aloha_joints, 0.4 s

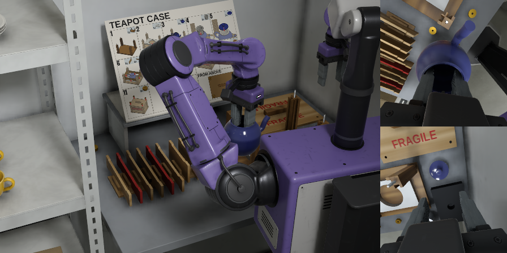R joints 134 14 14 65 4 -85 24, 621 -281 212, 0 0 -100, 12 -99 0, 55. L joints 151 24 47 113 -17 -80 17, 410 92 237, -1 0 -100, -89 -46 1, 34. Torso joints 729. Base. Camera -891 627 1133, 81 -24 -54, -28 -96 1
[2.635, 0.426, 0.815, 1.980, -0.301, -1.403, 0.291, 0.36, 2.334, 0.245, 0.245, 1.133, 0.068, -1.482, 0.423, 0.59, 0.729, 0.000, 0.000, 0.000]

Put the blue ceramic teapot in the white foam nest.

[2.503, 0.165, 0.913, 1.530, -0.123, -1.597, 0.259, 0.48, 2.335, 0.245, 0.245, 1.134, 0.068, -1.481, 0.422, 0.59, 0.729, 0.000, 0.000, 0.000]
